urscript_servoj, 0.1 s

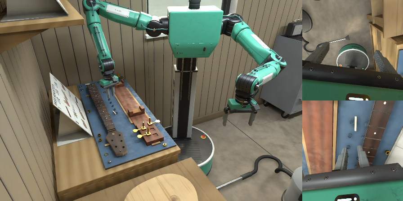R joints -4 111 -45 124 81 -37 -13, 305 -535 126, 1 0 -100, 69 -72 1, 24. L joints 68 21 -66 72 66 -98 45, 702 131 197, 0 0 -100, 0 -100 0, 110. Torso joints 790. Base. Camera 1524 -258 833, -85 -1 -52, 0 100 -2
servoj([-0.0761, 1.9384, -0.7803, 2.1562, 1.4061, -0.6528, -0.2326]) # right
rq_move(199) # right
servoj([1.1889, 0.3727, -1.1547, 1.2600, 1.1474, -1.7033, 0.7852]) # left
rq_move(0) # left
set_torso([0.790])
set_base([0.000, 0.000, 0.0000])

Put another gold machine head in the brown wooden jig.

servoj([-0.0718, 1.9694, -0.8301, 2.1624, 1.4192, -0.6098, -0.2643]) # right
servoj([1.1890, 0.3717, -1.1551, 1.2583, 1.1470, -1.7028, 0.7845]) # left
set_base([0.000, 0.000, -0.0001])
